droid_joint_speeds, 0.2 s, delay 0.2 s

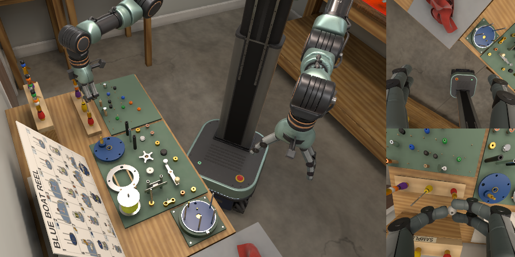R joints 29 25 64 22 -95 -73, 551 -444 146, 0 0 -100, 47 88 0, 4, tips 0 -12 129, 12 9 130, -12 9 130. L joints 54 0 57 0 -111 90, 658 237 311, 0 0 -100, 0 -100 0, 126, tips 0 75 145, 12 -74 147, -12 -74 147. Torso joints 880. Base. Camera 1242 185 1007, -63 -21 -75, -39 92 7

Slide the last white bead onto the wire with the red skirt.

[0.03, -0.01, -0.07, -0.02, 0.03, -0.02, 1.00, 0.000, 0.000, 0.000, 0.000, 0.000, 0.000, 0.000, 0.000, 0.000, 0.01, 0.00, -0.03, 0.00, 0.02, 0.00, 0.00, 0.000, 0.000, 0.000, 0.000, 0.000, 0.000, 0.000, 0.000, 0.000, 0.000, 0.000, 0.000, 0.00]
